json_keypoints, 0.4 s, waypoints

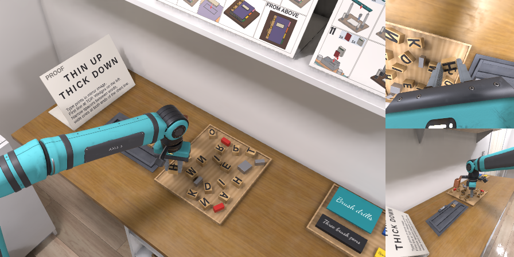R 641 -262 72, 0 -1 -100, -36 93 0, 33. Base. Camera 13 -717 1137, 57 34 -75, 52 -85 1
{"arm": {"points": [641.4, -261.7, 192.5, 650.9, -287.1, 72.6, 631.5, -237.6, 72.4]}, "base": [0.0, 0.0, 0.000]}

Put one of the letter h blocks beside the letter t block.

{"arm": {"points": [675.3, -191.3, 198.6, 693.6, -207.5, 78.6, 657.0, -175.8, 78.6]}}
